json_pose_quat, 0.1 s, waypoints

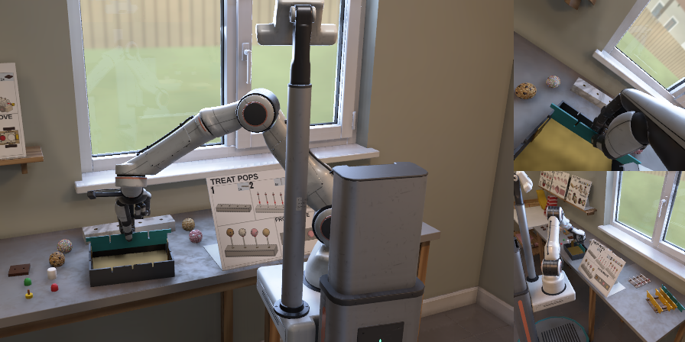R 456 538 102, 9 -2 -100, 100 1 9, 0, tips 20 57 176, 33 73 177, 8 74 176, -14 61 80, -31 60 72. Base. Camera -1197 548 832, 92 -24 -30, -25 -97 2
{"arm": {"position": [0.456, 0.538, 0.102], "rotation": [0.039, 0.702, 0.711, 0.022], "gripper": 0.000, "thumb": [0.020, 0.057, 0.176], "index": [0.033, 0.073, 0.177], "middle": [0.008, 0.074, 0.176], "ring": [-0.014, 0.061, 0.080], "little": [-0.031, 0.060, 0.072]}, "base": [0.000, 0.000, 0.000]}

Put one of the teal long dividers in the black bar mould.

{"arm": {"position": [0.455, 0.538, 0.094], "rotation": [0.040, 0.707, 0.706, 0.020], "thumb": [0.025, 0.069, 0.172], "index": [0.031, 0.064, 0.173], "middle": [0.008, 0.067, 0.173], "ring": [-0.014, 0.062, 0.079], "little": [-0.031, 0.060, 0.073]}, "base": [0.001, -0.001, -0.001]}
